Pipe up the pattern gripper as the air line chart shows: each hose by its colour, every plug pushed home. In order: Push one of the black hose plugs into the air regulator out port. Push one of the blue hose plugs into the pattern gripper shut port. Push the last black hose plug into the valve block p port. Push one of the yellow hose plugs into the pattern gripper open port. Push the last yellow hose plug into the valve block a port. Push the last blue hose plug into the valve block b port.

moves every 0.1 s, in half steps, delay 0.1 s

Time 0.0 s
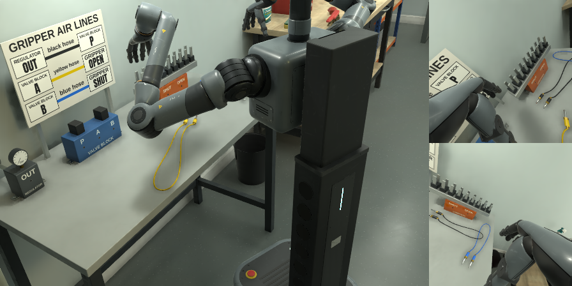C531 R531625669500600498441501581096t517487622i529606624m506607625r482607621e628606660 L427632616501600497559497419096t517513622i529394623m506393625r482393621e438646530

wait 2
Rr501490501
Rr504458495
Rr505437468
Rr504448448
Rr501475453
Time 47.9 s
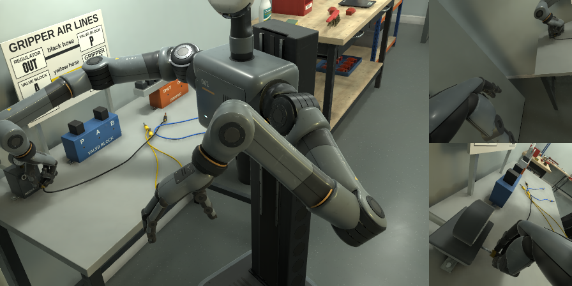C531 R349691516477596485555525580009t517532624i524557625m506559624r486543556e398621569 L476632405503600499597497523096t517513622i529394623m506393625r482393621e565646416

hold
R500500500
hold
hold
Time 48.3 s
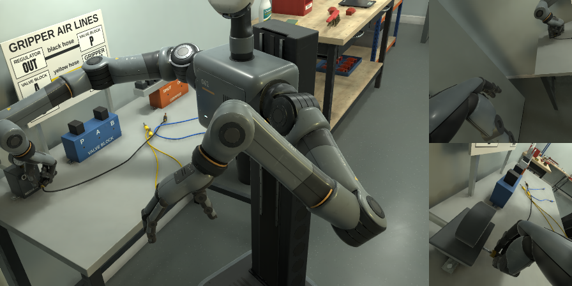C531 R349690516477596485555525580009t517532623i524557625m506559624r486543556e398621569 L476632405503600499597497523096t517513622i529394623m506393625r482393621e565646416

hold
hold
hold
R499500502
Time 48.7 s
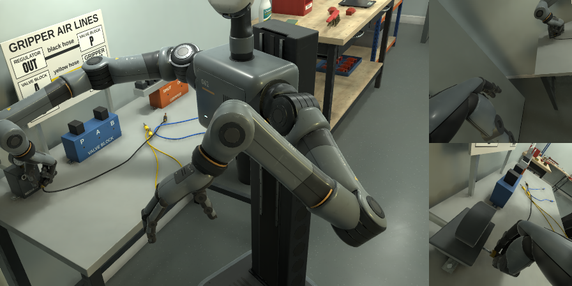C531 R349691516477596485555525580009t517532623i524557625m506559624r486543556e398621569 L476632405503600499597497523096t517513622i529394623m506393625r482393621e565646416

R492500504t503524491i499485493m500491496
R483500510t504531487i498481491m500488494
R479498513
R476498515t505531486m500488494
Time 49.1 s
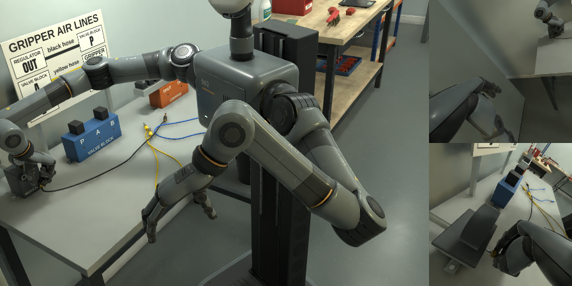C531 R347691517477596485555525580008t516533623i524557624m506558624r486543556e398621568 L476632405503600499597497523096t517513622i529394623m506393625r482393621e565646416

R473500515
R474502514t506531487i498480491
R474502517
R474504517
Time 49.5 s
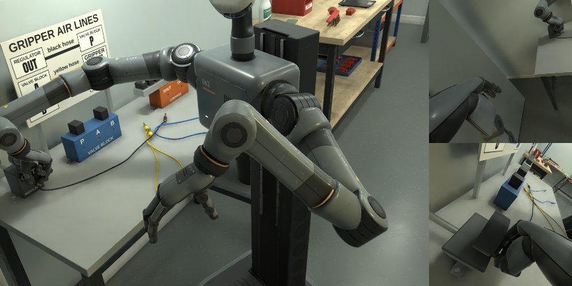C531 R344690519478596485555525580007t514534623i524557624m506558623r486543556e398621567 L477632405503600499597498523096t517513622i529394623m506393625r482393621e565646416

R476504515 L493500503
R478504514t509530487 L493500503
R479504513t507532486i499483493m500487494
hold
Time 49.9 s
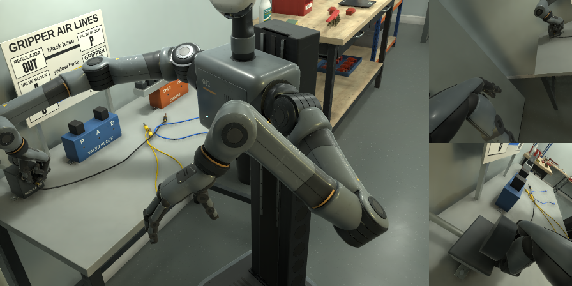C531 R342690520478596485555525580007t514534623i524557625m506558623r486543556e398621567 L477632405503600499597498523096t517513622i529394623m506393625r482393621e565646416

R487504508
R495504504
R503504499
R507504497
